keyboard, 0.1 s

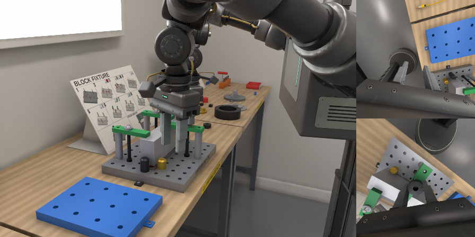R 43 346 1038, 0 100 0, 42 0 -91, 35. L -4 273 652, 0 100 0, -64 0 76, 39. Base. Camera 514, 1 32 95, 100 -3 0

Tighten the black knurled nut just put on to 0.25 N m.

R> z14
